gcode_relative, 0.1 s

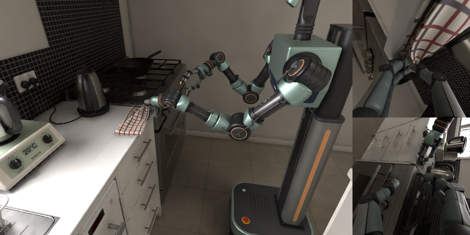R 546 -130 1001, 63 59 -51, 37 34 86, 52, tips 0 -35 146, 12 34 147, -12 34 147. L 725 42 935, 70 -54 -47, 71 48 51, 0, tips 0 6 146, 12 -3 148, -12 -5 147. Camera 345 1008 1432, 20 -85 -49, -97 -22 -2

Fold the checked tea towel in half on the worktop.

T1 G91 G1 X0.0 Y0.0 Z0.0 A0.0 B0.0 C0.0 S52.2
